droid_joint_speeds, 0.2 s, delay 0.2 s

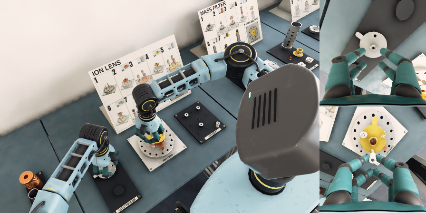R joints 100 7 -104 86 -79 78 42, 442 42 129, 0 0 -100, -82 -57 0, 8, tips 18 -12 130, 19 12 130, -19 7 128, -19 -5 128. L joints 76 53 -88 104 -101 82 0, 466 222 57, 0 0 -100, 62 -78 0, 30, tips 19 23 131, 19 -23 131, -19 -23 131, -19 22 131. Torso joints 731. Base. Camera 11 264 892, 54 -34 -77, -57 -82 -4

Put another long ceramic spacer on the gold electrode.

[-0.02, 0.00, -0.01, 0.00, -0.01, -0.02, 0.00, 1.00, 0.000, 0.000, 0.000, 0.000, 0.000, 0.000, 0.000, 0.000, 0.000, 0.000, 0.000, 0.000, 0.00, 0.00, 0.00, 0.00, 0.00, 0.00, 0.00, 0.73, 0.000, 0.000, 0.000, 0.000, 0.000, 0.000, 0.000, 0.000, 0.000, 0.000, 0.000, 0.000, 0.000, 0.000, 0.000, 0.00]
